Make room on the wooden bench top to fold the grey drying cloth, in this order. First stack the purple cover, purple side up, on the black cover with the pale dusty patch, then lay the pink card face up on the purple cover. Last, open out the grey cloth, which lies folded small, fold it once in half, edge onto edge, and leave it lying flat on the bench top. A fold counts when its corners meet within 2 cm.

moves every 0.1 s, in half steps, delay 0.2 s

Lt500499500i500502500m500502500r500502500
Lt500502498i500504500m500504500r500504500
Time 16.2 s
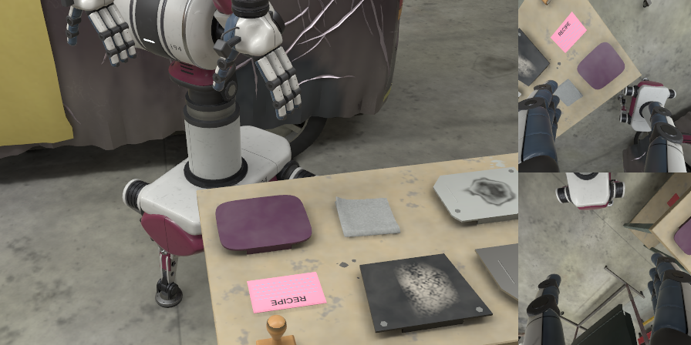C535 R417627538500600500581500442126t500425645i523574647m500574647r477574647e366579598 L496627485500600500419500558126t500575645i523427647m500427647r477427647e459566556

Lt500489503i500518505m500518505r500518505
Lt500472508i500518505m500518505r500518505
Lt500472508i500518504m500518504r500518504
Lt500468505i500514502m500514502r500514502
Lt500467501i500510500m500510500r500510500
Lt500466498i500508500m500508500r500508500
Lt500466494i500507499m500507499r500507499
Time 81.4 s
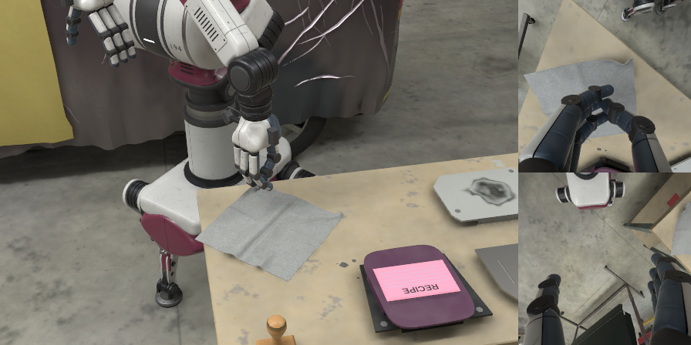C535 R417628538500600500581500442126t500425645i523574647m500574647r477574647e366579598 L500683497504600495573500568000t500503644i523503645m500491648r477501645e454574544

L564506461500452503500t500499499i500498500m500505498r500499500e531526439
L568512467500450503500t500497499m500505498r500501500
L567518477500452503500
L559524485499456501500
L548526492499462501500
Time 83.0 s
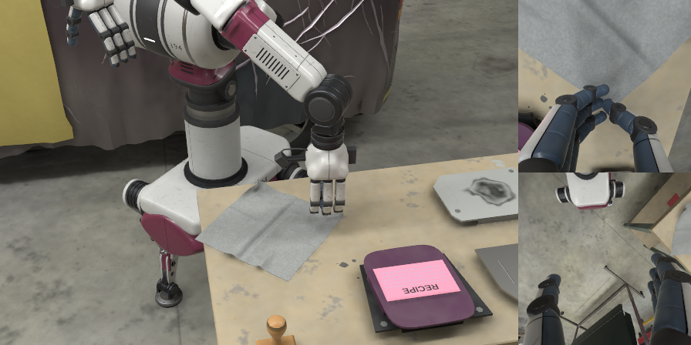C535 R417628538500600500581500442126t500425645i523574647m500574647r477574647e366579599 L529689484502600500499500600000t500505644i523497646m500491648r477498646e470587517

R503480503499500501500e527460527 Le510490501
R503476503e528458525 Le513488504
R501472501e530456524 Le514488502
R500468500e531454525 Le516486503
R501466501e532454524 L500504500m500504499e519484503
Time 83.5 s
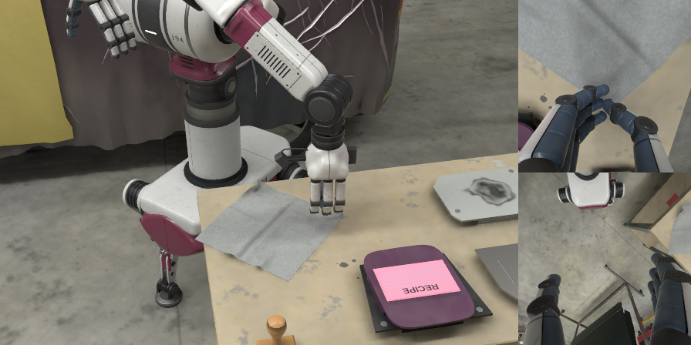C535 R417623538499600499581500442126t500425645i523574647m500574647r477574647e372571603 L529689484502600500499500600000t500506644i523497646m500492648r477498646e472586518

R500462500e534452522 Le520484502
R499460499e532450521 Le519482503
R500458500e531450520 Le520480502
R500458500e531452517 L501500501e520480502
R499458499e531452514 Le518482500
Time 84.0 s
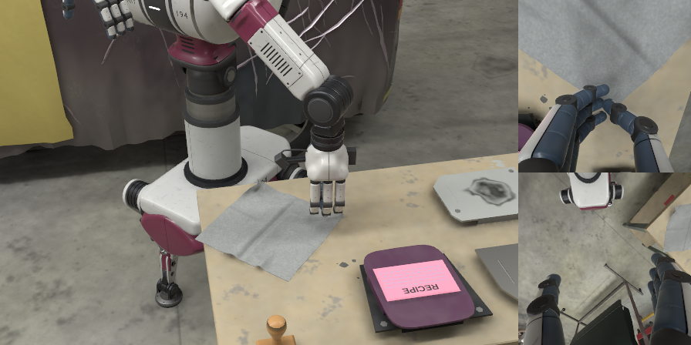C535 R418612539499600500581500442126t500425645i523574647m500574647r477574647e381558609 L529689484502600500500500600000t500506644i523497646m500492648r477498646e477581518

R497458497e528454514 Le518482500
R499458499e525456511 Le517482499
R500460497e523458507 Le515484498
R500462497e522458506 Le515484498
R499466499e519460506 L500498500e514484496
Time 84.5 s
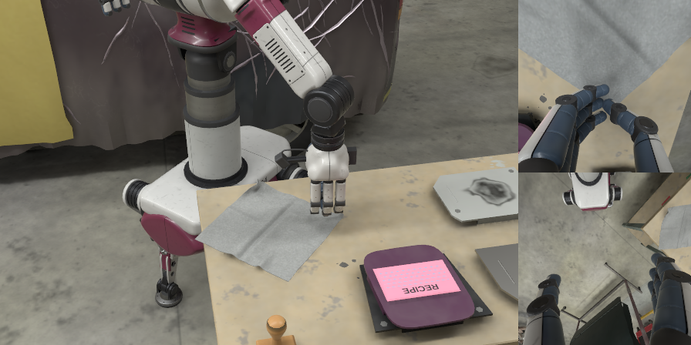C535 R417601539499600500581501442126t500425645i523574647m500574647r477574647e388546613 L529689484502600500499500600000t500506644i523497646m500492648r477498646e482577518

R499470499e517464505 Le511486497
R499472499e516468503 Le508488497
R499476499e514472505 Le508490497
R499480499501500499500e513478504 Le507492498
R500486500e511482502
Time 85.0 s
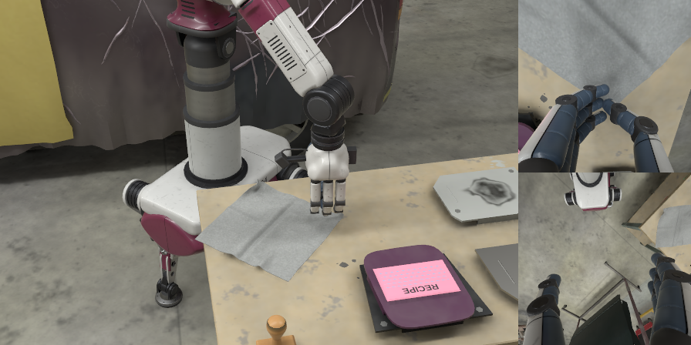C535 R417593538499600500581501442126t500425645i523574647m500574647r477574647e393536614 L529689484502600500499500600000t500506644i523497646m500492648r477498646e485573517

R500492500e510488504 L500498500
Re507494504
hold
hold
hold
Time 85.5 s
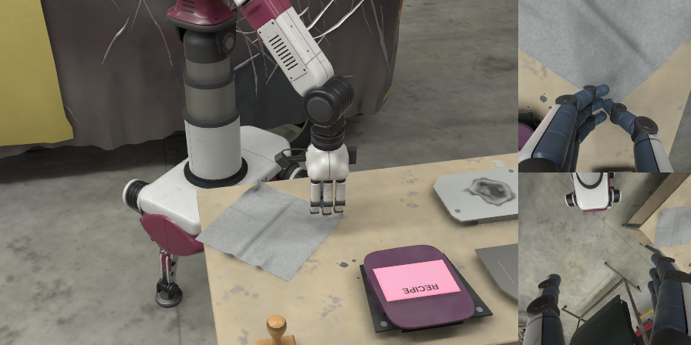C535 R417590538500600500581500442126t500425645i523574647m500574647r477574647e396532615 L529689484502600500499500600000t500506644i523497646m500492648r477498646e486572517

Le521484500
Le543470501
Le551470500
L496498504497498500500m500503498r500499500e544468505
L478492518494496500500t500505501i500494501m500498499r500494501e533458514
L461486538489492501500t500514501i500486501m500489499r500485501e521444524
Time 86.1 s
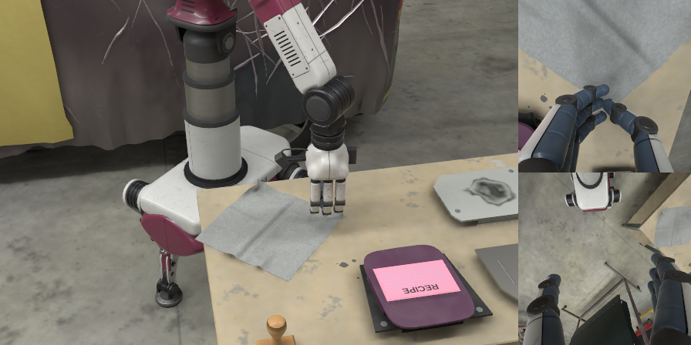C535 R417590538500600500581500442126t500425645i523574647m500574647r477574647e396532615 L529689484502600500499500600000t500506644i523497646m500492648r477498646e493568517

L442478556484486499500t500519500i500483500m500488499r500483500e529430534
L430476569482484500500t500515500i500485500m500487500r500485500e563424540
L426480576480484501500m500492500e627440538
L429490579482486500500m500496500e664482526
L433500574481488497500e649530507
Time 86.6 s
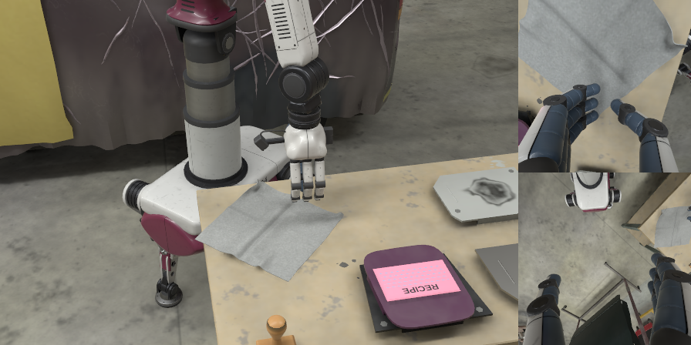C535 R417590538500600500581500442126t500425645i523574647m500574647r477574647e396532615 L516684497503599487489513598024t500522644i523481646m500480647r477481646e512549526

L437506567480490495500t500500501m500501500
L445508555481492497500m500501500
L456508546486494498500
L471508536490496499500
L480506525492498500500
